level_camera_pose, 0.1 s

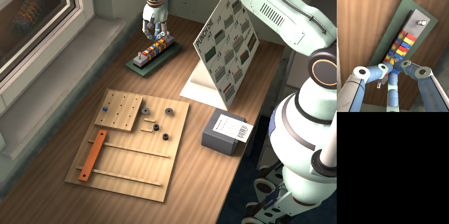R -35 1037 1294, 1 100 -1, -76 1 65, 5, tips 0 -9 146, 9 5 147, -11 6 147. Base. Camera 1149, 1 75 66, 100 -1 0
R491759573501600499424501565005t500500500i500500500m500500500 B500500500

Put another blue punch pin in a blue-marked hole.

R491760573501600499425501566000t500502499i491498496m509498496
